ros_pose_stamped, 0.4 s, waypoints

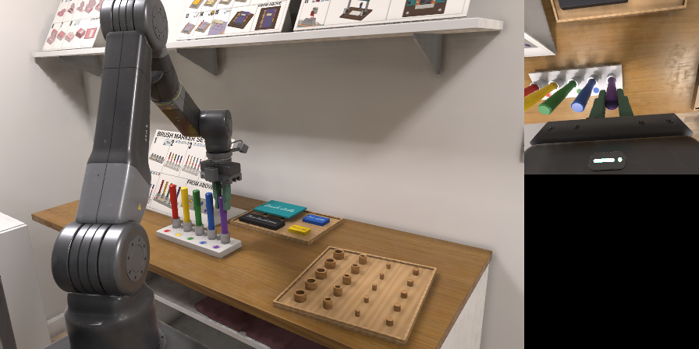R 524 183 135, 0 0 -100, 1 -100 0, 20. Base. Camera -267 -615 529, 74 61 -27, 63 -78 -4
pose: {position: {x: 0.5242, y: 0.1833, z: 0.1351}, orientation: {x: 1.000, y: 0.003, z: -0.002, w: 0.001}}
gripper: {position: 0.0198}
base: {forward: 0.0000, left: 0.0000, turn_left: 0.000}

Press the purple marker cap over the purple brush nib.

pose: {position: {x: 0.5242, y: 0.1832, z: 0.1352}, orientation: {x: 1.000, y: 0.003, z: -0.001, w: 0.000}}
gripper: {position: 0.0328}
